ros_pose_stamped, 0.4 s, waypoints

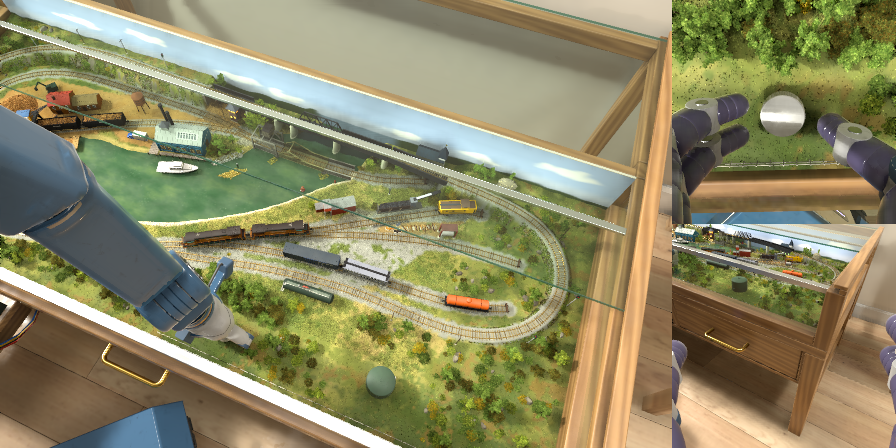R 619 -341 168, 32 92 -22, 94 -30 14, 126, tips 0 -75 146, 12 74 147, -12 74 147. L 445 274 28, 7 7 -100, 65 -76 -1, 45, tips 0 31 145, 12 -31 147, -12 -31 146. Camera 539 4 796, 17 43 -89, 93 -38 -1
right_pose: {position: {x: 0.6187, y: -0.3408, z: 0.1679}, orientation: {x: -0.603, y: -0.498, z: -0.534, w: 0.321}}
right_gripper: {position: 0.1261}
right_thumb: {thumb_x: 0.0000, thumb_y: -0.0749, thumb_z: 0.1456}
right_index: {index_x: 0.0115, index_y: 0.0736, index_z: 0.1467}
right_middle: {middle_x: -0.0115, middle_y: 0.0736, middle_z: 0.1467}
left_pose: {position: {x: 0.4454, y: 0.2739, z: 0.0284}, orientation: {x: -0.938, y: -0.343, z: -0.044, w: 0.021}}
left_gripper: {position: 0.0450}
left_thumb: {thumb_x: 0.0000, thumb_y: 0.0311, thumb_z: 0.1453}
left_index: {index_x: 0.0115, index_y: -0.0308, index_z: 0.1466}
left_middle: {middle_x: -0.0115, middle_y: -0.0311, middle_z: 0.1465}

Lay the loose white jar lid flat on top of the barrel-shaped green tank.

right_pose: {position: {x: 0.6189, y: -0.3410, z: 0.1675}, orientation: {x: -0.604, y: -0.498, z: -0.534, w: 0.320}}
left_pose: {position: {x: 0.4459, y: 0.2739, z: 0.0164}, orientation: {x: -0.938, y: -0.343, z: -0.044, w: 0.021}}
left_gripper: {position: 0.0448}
left_thumb: {thumb_x: 0.0000, thumb_y: 0.0322, thumb_z: 0.1446}
left_index: {index_x: 0.0115, index_y: -0.0304, index_z: 0.1465}
left_middle: {middle_x: -0.0115, middle_y: -0.0307, middle_z: 0.1464}
